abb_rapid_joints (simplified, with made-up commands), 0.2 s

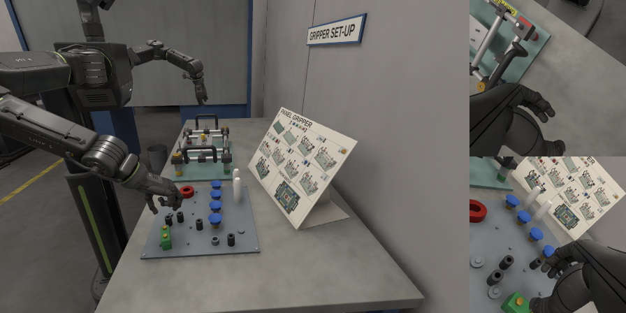R joints 85 120 -117 111 107 -26 -38, 274 -519 103, 0 1 -100, 98 18 0, 35, tips 12 15 105, 20 63 105, 6 63 105, -8 34 56, -18 33 50. L joints 117 66 -129 117 81 -70 -54, 451 347 203, 29 66 -69, 9 70 71, 32, tips 12 -17 104, 20 -61 106, 5 -62 105, -8 -34 55, -18 -33 50. Torso joints 830. Base. Camera 357 -1027 477, 19 88 -43, 98 -21 -1
T_ROB_R: MoveAbsJ [85.0,120.3,-117.3,110.5,106.6,-26.2,-38.1], v10, fine, tool0;
T_ROB_R: g_MoveTo 35.3;
T_ROB_R: Set_thumb [12.5,15.5,104.7];
T_ROB_R: Set_index [19.8,63.2,105.1];
T_ROB_R: Set_middle [5.6,63.5,105.5];
T_ROB_R: Set_ring [-8.3,33.9,55.6];
T_ROB_R: Set_little [-17.8,33.0,49.8];
T_ROB_L: MoveAbsJ [116.9,65.8,-129.2,117.2,80.8,-70.1,-54.0], v10, fine, tool0;
T_ROB_L: g_MoveTo 32.2;
T_ROB_L: Set_thumb [12.2,-16.8,104.1];
T_ROB_L: Set_index [19.7,-61.5,105.6];
T_ROB_L: Set_middle [5.4,-61.8,105.0];
T_ROB_L: Set_ring [-8.0,-33.9,55.1];
T_ROB_L: Set_little [-18.3,-33.0,50.1];
Set_torso [830.5];
Set_base [0.0,0.0,0.0];

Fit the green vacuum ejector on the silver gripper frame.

T_ROB_R: MoveAbsJ [88.4,118.9,-124.1,105.9,106.9,-21.8,-38.8], v150, fine, tool0;
T_ROB_L: MoveAbsJ [116.9,65.6,-129.5,117.1,80.7,-69.8,-53.8], v10, fine, tool0;
Set_torso [831.9];
